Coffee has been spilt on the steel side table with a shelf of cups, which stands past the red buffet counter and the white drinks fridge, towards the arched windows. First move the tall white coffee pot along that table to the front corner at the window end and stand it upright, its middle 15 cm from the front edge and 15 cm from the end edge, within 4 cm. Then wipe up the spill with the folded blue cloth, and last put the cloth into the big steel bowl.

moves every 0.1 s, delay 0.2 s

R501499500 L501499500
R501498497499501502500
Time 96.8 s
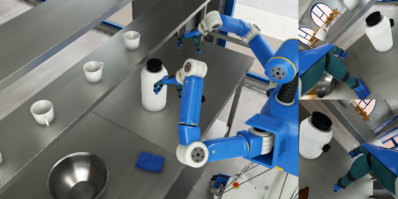C544 R554744597500600500412500548096t515488623i521606624m504606625e641735621 L521736498500600500588500452096t515512623i521394624m504394625e539741424

R500497492498503504500
R499497489498505506500 L502498499
R498497488498506506500
R498497487497507507500
R498497486496508508500
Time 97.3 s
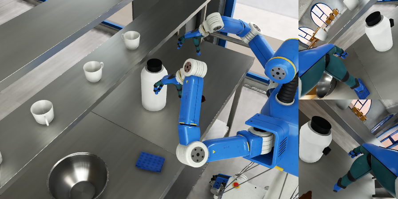C544 R553744594494600498415496552096t515488623i521606624m504606625e641735621 L521736498500600500588500452096t515512623i521394624m504394625e539741424

R498497485496508509500
R498497485496508509500
R497498484496509510500
R496498484496509510500
R496498484495510510500
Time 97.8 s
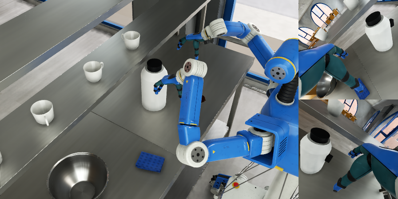C544 R550743586477597493425487565096t515488623i521606624m504606625e640736620 L521736498500600500588500452096t515512623i521394624m504394625e539741424

R495498485495510511500
R495499485496510512500
R495499485495511512500
R495499486495511512500
R494499487495511512500
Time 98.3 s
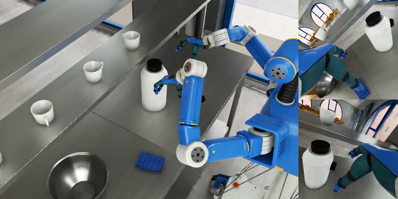C544 R546742578456589492443479579096t515488623i521606624m504606625e635737619 L521736498500600500588500452096t515512623i521394624m504394625e539741424

R493499487495511512500 L501499500
R492499487494512513500e485497491
R492500488494512513500e489489491
R493501489495511512500e489488490
R493501491495511512500e488489489
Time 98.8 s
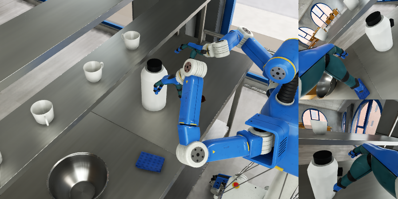C544 R541742571435576495467477592096t515488623i521606624m504606625e628738615 L521736498500600500588500452096t515512623i521394624m504394625e539741424

R492502492495511512500e486492488
R492502493495511512500e486492487
R492502493495511512500e486490486
R492502495495510511500e486491485
R492502495495510511500e486493486
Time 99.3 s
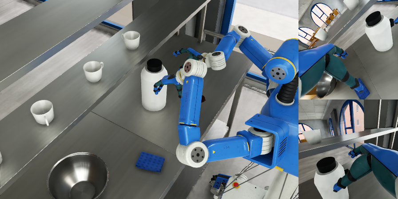C544 R535743567419559504491481598096t515488623i521606624m504606625e621732609 L521736498500600500588500452096t515512623i521394624m504394625e539741424

R493502496496509510500e487492485
R492501498496509510500e489491486
R493501499496509509500e489491485
R493502498496508508500e490492486
R494502499497507508500e491492486
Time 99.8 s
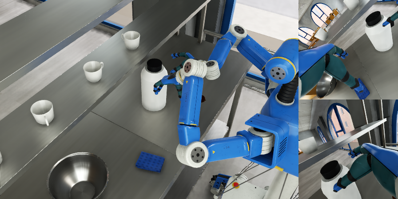C544 R529744565411543515512490599096t515488623i521606624m504606625e614727602 L521736498500600500588500452096t515512623i521394624m504394625e539741424

R494502500497507508500e492492486
R495501500497506507500e493494488
R496501500497505506500e493497489
R498500500498504504500e495498492
R500500501
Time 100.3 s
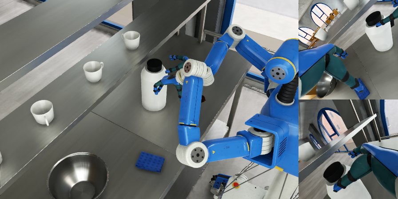C544 R525745565408531525526498597096t515488623i521606624m504606625e609722594 L521736498500600500588500452096t515512623i521394624m504394625e539741424

hold
hold
hold
hold
R502498501
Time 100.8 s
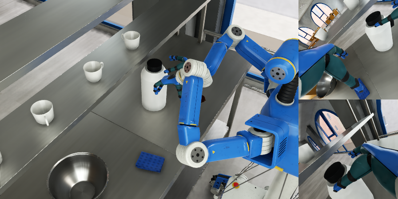C544 R525746565408529527528500596096t515488623i521606624m504606625e608722592 L521736498500600500588500452096t515512623i521394624m504394625e539741424

R503497501
hold
hold
hold
R496500502
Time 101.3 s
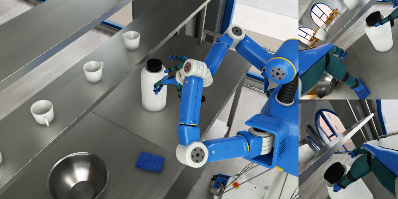C544 R525745565408529527528500596096t515488623i521606624m504606625e608722593 L521736498500600500588500452096t515512623i521394624m504394625e539741424

R491501503e498496495
R487502505e498491492
R486502505e498490491
R484503506e497492489
R483503506e497493489
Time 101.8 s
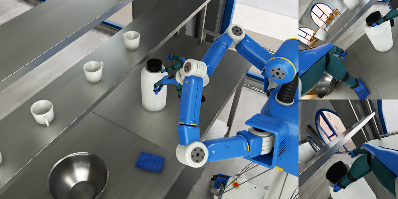C544 R520746567408529527528500596096t515488623i521606624m504606625e608720591 L521736498500600500588500452096t515512623i521394624m504394625e539741424

R484504506e496494489
R485503506e495499492
R487502506e495503495
R491502505
R496500503
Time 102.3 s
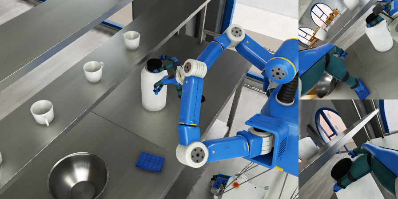C544 R510749570408529527528500596096t515488623i521606624m504606625e606716585 L521736498500600500588500452096t515512623i521394624m504394625e539741424

hold
hold
hold
Rt500511501i500489501m500488500
hold
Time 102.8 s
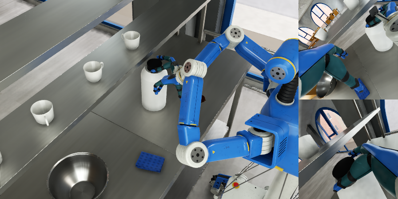C544 R508750571408529527528500596096t515488623i521606624m504606625e605717584 L521736498500600500588500452096t515512623i521394624m504394625e539741424

Rt500513501i500487500m500488500
Rt500512500i500489500m500488500
Rt500503500i500499500m500500499
Rt500513501i500495501m500499500
Rt501526500i499487501m500495500
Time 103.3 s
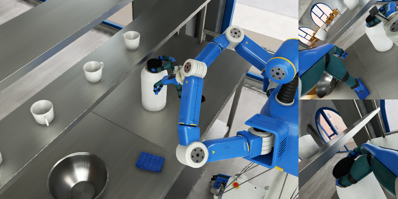C544 R508750571408529527528500596075t515500624i521590625m504590625e605717584 L521736498500600500588500452096t515512623i521394624m504394625e539741424

Rt502534498i499480500m500491500
hold
Rt502534496i500478498m500489499
hold
Rt502535496
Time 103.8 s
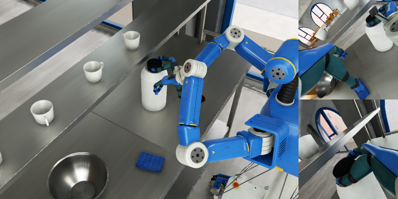C544 R508749570408529527528500596073t515503625i521590626m504591625e605717584 L521736498500600500588500452096t515512623i521394624m504394625e539741424

Ri499479499
hold
hold
R502497502
R502495502
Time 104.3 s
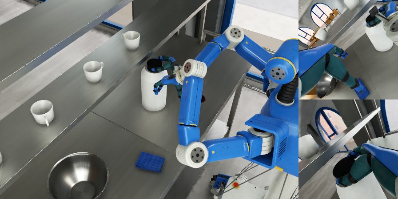C544 R508750570408529527528500596072t515502625i521590626m504590625e605717585 L521736498500600500588500452096t515512623i521394624m504394625e539741424

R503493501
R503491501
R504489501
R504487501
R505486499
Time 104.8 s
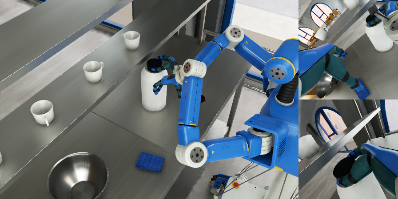C544 R508749571408530527528500596072t513503625i520590626m503590625e605717584 L521736498500600500588500452096t515512623i521394624m504394625e539741424

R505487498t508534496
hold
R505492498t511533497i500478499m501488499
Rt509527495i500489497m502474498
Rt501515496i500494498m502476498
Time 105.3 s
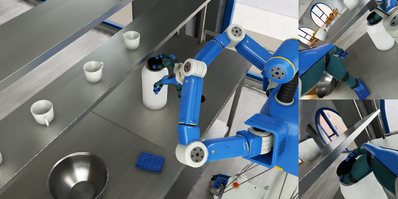C544 R509746571408529527528500596056t512514624i520571625m502600625e606715584 L521736498500600500588500452096t515512623i521394624m504394625e539741424

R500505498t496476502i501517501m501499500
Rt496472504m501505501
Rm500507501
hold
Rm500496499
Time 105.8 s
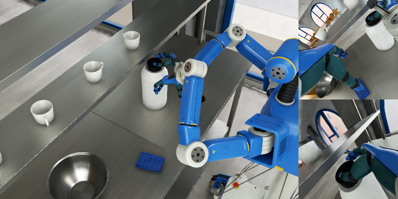C544 R509744571408528527529500596055t515514624i521582625m504588626e606715584 L521736498500600500588500452096t515512623i521394624m504394625e539741424

Rm500494499
R501502497499500498500t500491500i500510500m500502499
R501501497498501496500t500480499i500518500m500516499
R501500498497501493500i500516500m500518499
R501499498497502491500t501488498m500515499
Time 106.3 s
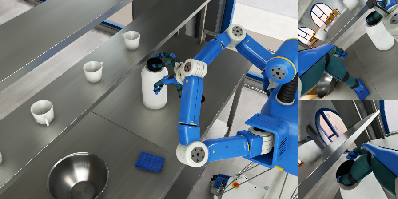C544 R509744571409530528529500596073t515504625i521590625m504594625e606715584 L521736498500600500588500452096t515512623i521394624m504394625e539741424

R502498499496503490500i500505499m500506500
R502497500496503490500m500499501
R502497501496504489500t500499500m500495501
R501497501495504488500
R501497501495504488500
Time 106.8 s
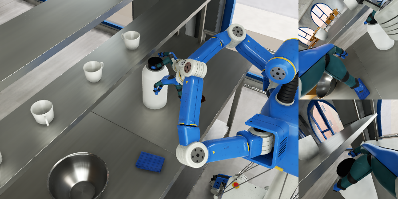C544 R509744570416546529534501594096t515488623i521605624m504609625e605714582 L521736498500600500588500452096t515512623i521394624m504394625e539741424

R501497501495504488500
R500497501495504488500
R500497502495504489500
R500497502496504489500
R499497501496503490500
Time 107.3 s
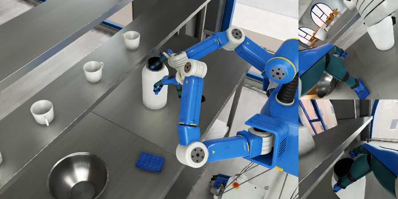C544 R509744571432567530542502591096t515488623i521606624m504607625e602714576 L521736498500600500588500452096t515512623i521394624m504394625e539741424

R500498501497503491500
R500498502497503493500
R500498502498502495500
R501499501
hold
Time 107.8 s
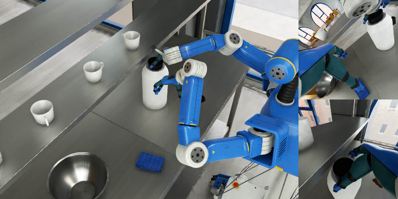C544 R509744572446579529547501588096t515488623i521606624m504607625e599715568 L521736498500600500588500452096t515512623i521394624m504394625e539741424

R502499501500500500500
R502498501
hold
R502499501
R503500503
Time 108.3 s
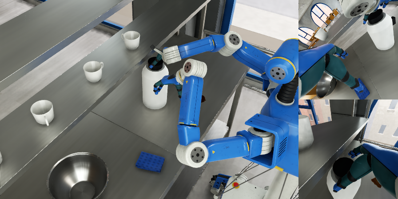C544 R509744571447580528547500588096t515488623i521606624m504607625e598716567 L521736498500600500588500452096t515512623i521394624m504394625e539741424

R503502505e501498501
R503504506e502497500
R502505505e501500501
R501507504e499503501
R500508504
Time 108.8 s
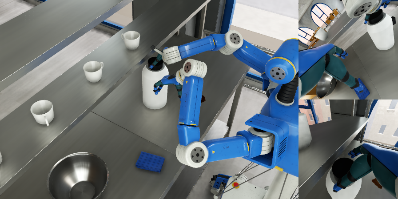C544 R509746573447580528547500588096t515488623i521606624m504607625e599714568 L521736498500600500588500452096t515512623i521394624m504394625e539741424

R500508503
R501505502
hold
R502499500
hold
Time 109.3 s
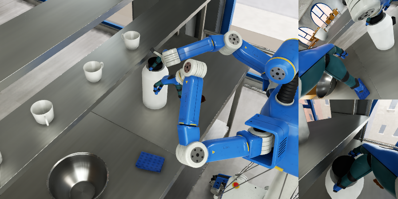C544 R508750575447580528547500588096t515488623i521606624m504607625e599716569 L521736498500600500588500452096t515512623i521394624m504394625e539741424

hold
Rt500505501i500495501m500495500
hold
Rt500506501i500493501m500495500
Rt500507500i500495500m500495500
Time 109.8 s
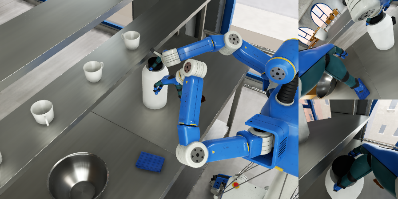C544 R508750574447580528547500588096t515490624i521602625m504604625e599716569 L521736498500600500588500452096t515512623i521394624m504394625e539741424

Rt500506500i500495500m500495500
Rt500505500i500496500m500495500
Rt500506500i500496500m500495500
Rt500506500i500496500m500495500
Rt500501500i500496500m500495500
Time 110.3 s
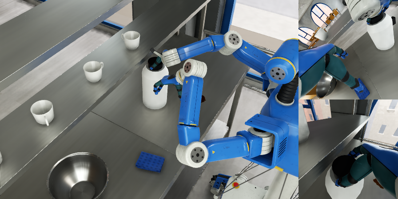C544 R508750574447580528547500588081t516499624i521594626m504596625e599716569 L521736498500600500588500452096t515512623i521394624m504394625e539741424

Ri500496500m500499500
Rt500507501i500498500m500499500
Rt500521500i500491500m500495500
Rt501534498i499483500m500490500
Rt502538496i499479499m500487499
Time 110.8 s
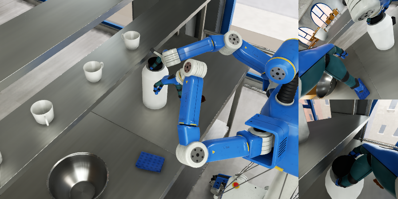C544 R508750574447580528547500588077t516500624i521590625m504595625e598716569 L521736498500600500588500452096t515512623i521394624m504394625e539741424

Ri499478499m500486499
hold
R502499502
hold
hold
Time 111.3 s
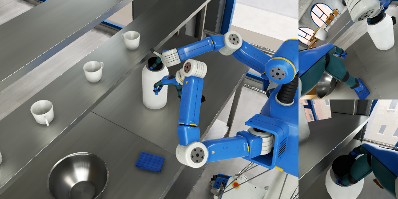C544 R508750574447580529547500588075t515503625i521590625m504595625e598716569 L521736498500600500588500452096t515512623i521394624m504394625e539741424

hold
R502498502
R502497502
R502496502
R502495502i500477499m500492500
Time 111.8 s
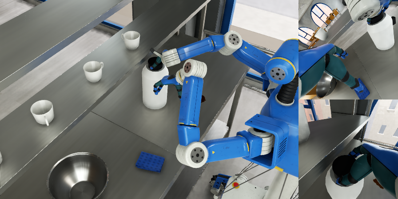C544 R508750574447580528547500588075t515503625i521590625m504595625e598716569 L521736498500600500588500452096t515512623i521394624m504394625e539741424

R503495502
R503494502
hold
hold
hold
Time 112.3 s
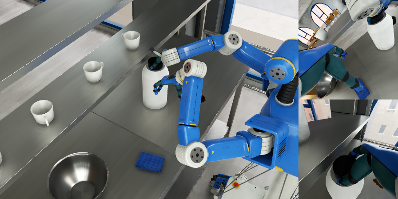C544 R508749575447580528547500588072t514503625i521590626m504591625e599716569 L521736498500600500588500452096t515512623i521394624m504394625e539741424

R503493501
R503492501
Rt506536495m500491499
R503491500
R504490499
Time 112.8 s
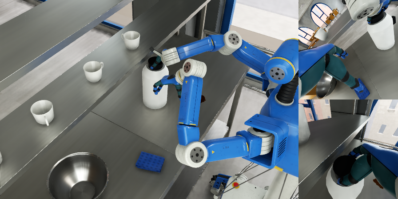C544 R508749575447580528547501588072t512504624i521591626m504592626e599716569 L521736498500600500588500452096t515512623i521394624m504394625e539741424

R505489498
Rt508534495m500490499
hold
hold
hold
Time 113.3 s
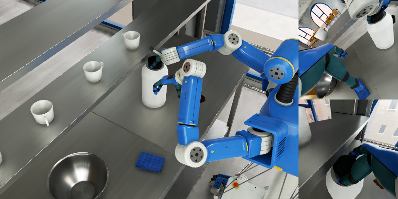C544 R507748575447580528547500588072t513504624i520591626m503592625e599715569 L521736498500600500588500452096t515512623i521394624m504394625e539741424

R506493500
R508493502
R510493503500501501500
R511492504
R513488504500501500500
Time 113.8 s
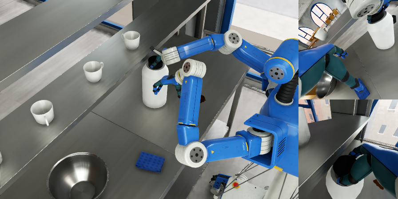C544 R508748576447580528548500588072t514504624i520591626m503592625e599715570 L521736498500600500588500452096t515512623i521394624m504394625e539741424

R514488505501502500500
R515490507e506494506
R516493508500501500500e508491507
R518492510500502501500e510490509
R520492511500502501500e511489509
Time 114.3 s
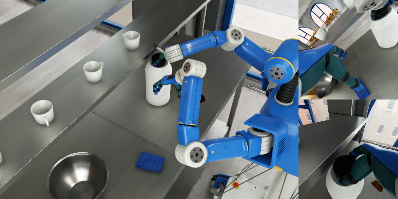C544 R513747579448580530550500587072t514504624i520591626m503592625e602712574 L521736498500600500588500452096t515512623i521394624m504394625e539741424

R522492513500502500500e513487508
R523491514500502500500e514488510
R525491516500502500500e514492515
R527492518500503500500t507534495e516494517
R529492520500503500500e519491516
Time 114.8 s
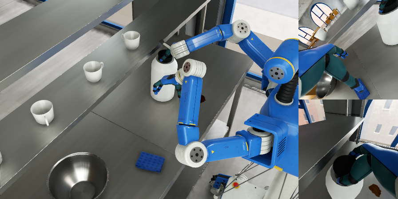C544 R522746587449580532553500585072t514504624i520591626m503592625e610706580 L521736498500600500588500452096t515512623i521394624m504394625e539741424

R530492521500503500500e522486512
R532492522500503500500e524487514
R534492523500503500500e525493517
R535492525501503500500e526496520
R535493526501503500500e527498520
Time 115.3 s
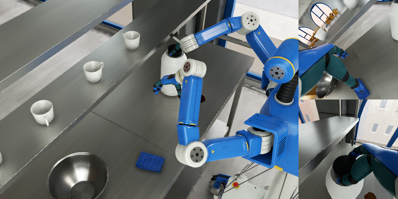C544 R537746599451580534557500582072t515504624i520591626m503592625e622700589 L521736498500600500588500452096t515512623i521394624m504394625e539741423

R536493527500503500500e529499520
R538494527500503500500e531501519
R539493528500503500500e533502518
R540494528500504500500e533504518
R540493528500504500500e534505517
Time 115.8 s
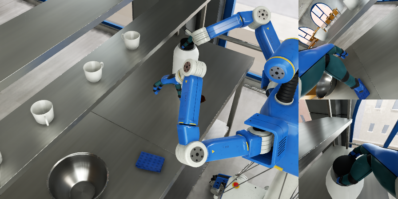C544 R555745615453580537561500579072t515504624i520591626m503592625e639700600 L521736499500600500588500452096t515512623i521394624m504394625e539741423

R540493527501503500500e535506515
R540494527501503500500e536509513
R540494527500503500500e536511512
R541494527500503500500e536513511
R540493525501503500500e535513509
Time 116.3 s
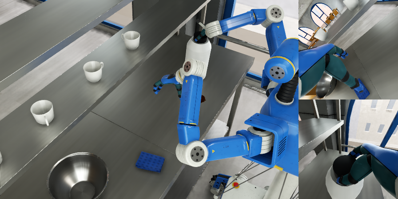C544 R576746632455580539566500575072t515504624i520591626m503592625e659703609 L521736499500600500588500452096t515512623i521394624m504394625e539741424

R538494524501503500500e533515507
R537493523501503500500e531516506
R536493521500503500500e529517504
R535493519500503501500e528517503
R533493517501503501500e525519503
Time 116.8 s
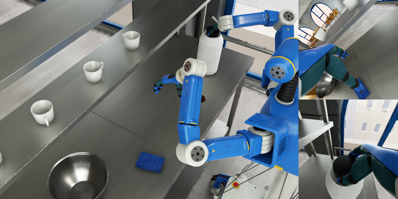C544 R596746647457580542570500571072t515504624i520591626m503592625e679712614 L521736499500600500588500452096t515512623i521394624m504394625e539741424

R531492515501503500500e522517501
R530493514e519517500
R527493513501502500500e518514499
R526493511501503500500
R524493509
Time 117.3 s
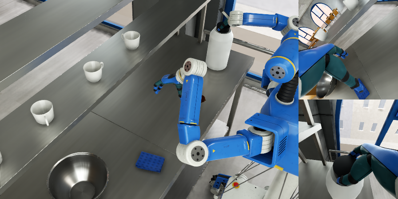C544 R613746658459580543573500568072t515504624i520591626m503592625e694722615 L521736499500600500588500452096t515512623i521394624m504394625e539741424

R522494508501502500500
R521493507
R518493505500501500500
R516493503500501501500
R514493501501502501500
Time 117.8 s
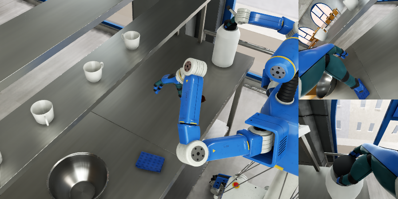C544 R624747666461580545576500565072t515504624i520591626m503592625e703729614 L521736499500600500588500452096t515512623i521394624m504394625e539741423

R512492500
R509492500
R507492499
R505492497
hold
